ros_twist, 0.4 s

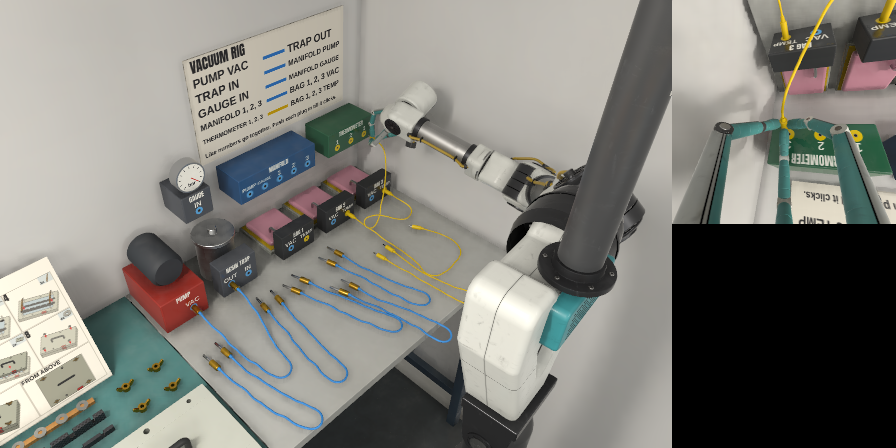R 755 -610 199, 63 -25 -73, 60 76 25, 8, tips 0 -12 199, 9 6 199, -6 4 198. Base. Camera -149 555 1101, 51 -57 -64, -74 -67 0

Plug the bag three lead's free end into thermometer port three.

twist: {linear: {x: 0.007, y: -0.001, z: 0.002}, angular: {x: -0.01, y: 0.03, z: 0.07}}
gripper: {position: 0.000}
thumb: {thumb_x: 0.000, thumb_y: 0.000, thumb_z: 0.000}
index: {index_x: 0.000, index_y: 0.000, index_z: 0.000}
middle: {middle_x: 0.000, middle_y: 0.000, middle_z: 0.000}
cmd_vel: {linear: {x: 0.000, y: 0.000}, angular: {z: 0.000}}
